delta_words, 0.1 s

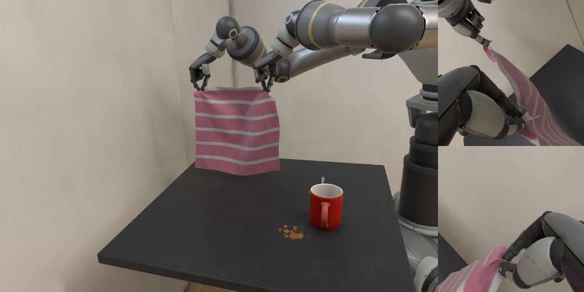R -71 187 1103, 0 100 0, -99 0 16, 0, tips 12 34 103, 14 46 104, 6 38 53, -9 36 47, -18 35 43. L 129 186 1026, 0 100 0, 93 0 -36, 0, tips 12 -31 105, 14 -41 105, 5 -38 53, -8 -36 47, -18 -35 43. Camera 505, -2 33 94, 100 6 0

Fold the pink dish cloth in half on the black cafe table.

R left 1 up 3 tipaway 0t501507497i501493498m500500500r500500500l500500500 L left 1 up 3 tipaway 0t502484495i503513495m500500500r500500500l500500500
